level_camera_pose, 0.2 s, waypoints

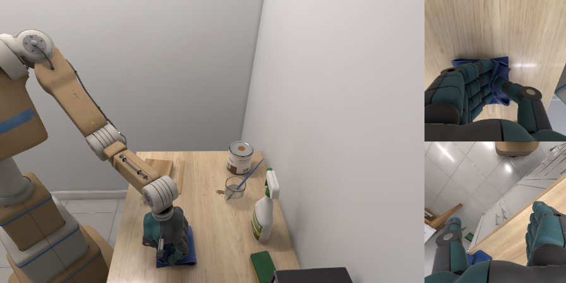R -389 649 44, 0 100 0, 65 0 76, 156, tips 0 -96 181, 43 93 184, 14 93 184, -14 93 184, -43 93 184. L -104 808 441, 1 100 -1, -100 1 -6, 3, tips 0 11 175, 43 -18 182, 14 -18 182, -14 -18 182, -43 -18 181. Camera 1757, 4 63 77, 100 -6 0
R403662261500600500565500576156t500500500i500500500m500500500r500500500l500500500 L474702360501600499400501494003t500500500i500500500m500500500r500500500l500500500

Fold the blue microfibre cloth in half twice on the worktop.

L474701360502600499400502493008t500506505i500500502m500500502r500500502l500500502
